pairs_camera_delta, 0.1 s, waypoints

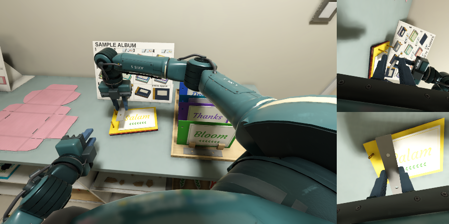R -201 -20 587, -1 73 69, 100 -5 6, 27. L -263 82 457, -12 -40 91, -4 -91 -41, 26. Base. Head -36 44. Camera 486, 0 -72 -70

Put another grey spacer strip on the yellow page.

R: position x=-15 y=+10 z=+6 rotation rx=+0.5 ry=-1.5 rz=-0.8 grip=-10 | L: position x=+0 y=+0 z=+0 rotation rx=+0.5 ry=+0.0 rz=+0.0 | base forward=+0 left=+0 turn_left=+0.0 | head pan=+0.8 tilt=-0.2
